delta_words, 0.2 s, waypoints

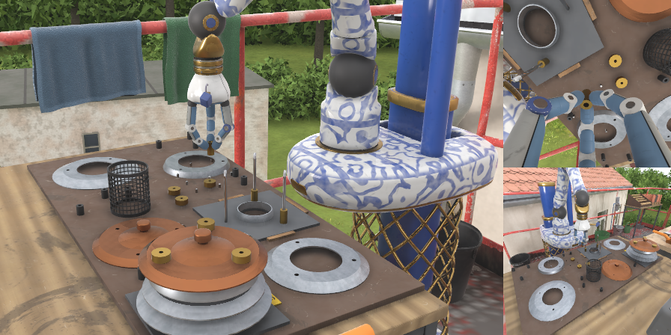R -86 417 1226, 0 100 0, -87 0 49, 9, tips 0 -13 146, 10 6 146, -11 6 146. Base. Camera 1361, 0 36 93, 100 0 0

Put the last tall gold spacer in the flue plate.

R right 14 up 12 near 49 tipaway 0 close 9t500512494i486491491m515490490 B500500500
